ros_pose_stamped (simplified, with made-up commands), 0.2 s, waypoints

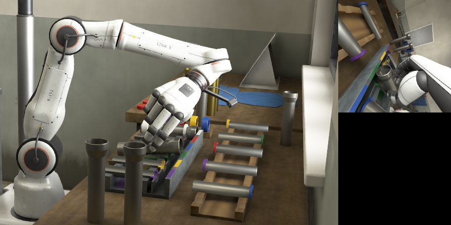R 405 -32 70, -56 -11 -82, -3 -99 14, 27, tips 22 40 176, 34 91 178, 9 86 176, -15 61 79, -31 60 72. Camera 750 -1450 495, -20 95 -23, 97 22 5
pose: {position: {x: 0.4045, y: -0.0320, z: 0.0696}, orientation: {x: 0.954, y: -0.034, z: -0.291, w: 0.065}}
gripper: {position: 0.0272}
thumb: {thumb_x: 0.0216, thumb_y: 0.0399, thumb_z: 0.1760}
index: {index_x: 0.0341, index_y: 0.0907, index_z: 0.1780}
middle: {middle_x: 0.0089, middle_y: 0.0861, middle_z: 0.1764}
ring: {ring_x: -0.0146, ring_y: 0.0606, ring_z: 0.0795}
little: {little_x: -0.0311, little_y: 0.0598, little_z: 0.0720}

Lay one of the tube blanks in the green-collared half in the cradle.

pose: {position: {x: 0.4049, y: -0.0297, z: 0.0643}, orientation: {x: 0.955, y: -0.033, z: -0.287, w: 0.066}}
gripper: {position: 0.0126}
thumb: {thumb_x: 0.0238, thumb_y: 0.0449, thumb_z: 0.1751}
index: {index_x: 0.0329, index_y: 0.0859, index_z: 0.1769}
middle: {middle_x: 0.0089, middle_y: 0.0853, middle_z: 0.1764}
ring: {ring_x: -0.0144, ring_y: 0.0598, ring_z: 0.0794}
little: {little_x: -0.0303, little_y: 0.0595, little_z: 0.0719}
